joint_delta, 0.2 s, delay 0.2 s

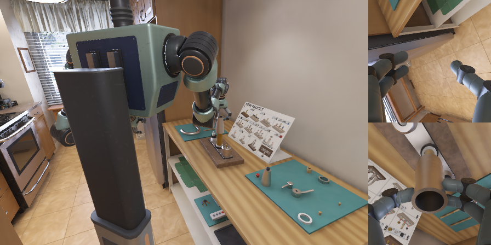R joints 32 -8 81 -7 -105 -94, 597 -181 1093, 13 1 -99, -10 99 -1, 32, tips 0 -26 130, 12 23 131, -12 24 130. L joints -23 19 120 1 -55 22, 459 328 1035, 69 13 -72, -71 -8 -70, 60, tips 0 39 145, 12 -38 147, -12 -38 146. Torso joints 940. Base. Camera -434 -426 1498, 84 40 -37, 42 -91 -5

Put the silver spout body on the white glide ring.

R495502491502515501485t500509496i500493497m500492497 L499500500500500500500t500500500i500500500m500500500 B500500500
